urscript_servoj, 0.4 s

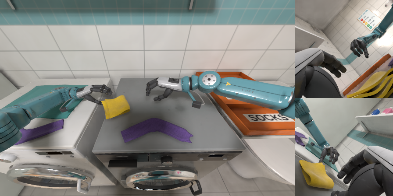R joints 102 45 -91 103 -47 21 132, 559 -23 113, 17 56 -81, 24 77 59, 26, tips 15 26 124, 21 67 126, 4 67 125. L joints 87 41 -87 42 0 87 74, 608 222 54, 5 -82 -58, -3 58 -82, 73, tips 15 -3 124, 21 -91 126, 4 -91 126. Torso joints 184. Base. Head 0 40. Camera 208 0 396, 76 0 -65, 0 -100 0
servoj([1.7847, 0.7934, -1.5955, 1.7898, -0.8139, 0.3712, 2.3062]) # right
rq_move(185) # right
set_thumb([0.015, 0.026, 0.124]) # right
set_index([0.021, 0.067, 0.126]) # right
set_middle([0.004, 0.067, 0.125]) # right
servoj([1.5103, 0.7156, -1.5181, 0.7305, 0.0057, 1.5098, 1.2982]) # left
rq_move(61) # left
set_thumb([0.015, -0.003, 0.124]) # left
set_index([0.021, -0.091, 0.126]) # left
set_middle([0.004, -0.091, 0.126]) # left
set_torso([0.184])
set_base([0.000, 0.000, 0.0000])
set_head([-0.0002, 0.7014])

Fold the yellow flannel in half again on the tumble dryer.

set_middle([0.004, 0.068, 0.125]) # right
servoj([1.5681, 0.8419, -1.5528, 0.8907, -0.0657, 1.3923, 1.3475]) # left
set_thumb([0.016, -0.003, 0.124]) # left
set_head([0.0019, 0.7006])
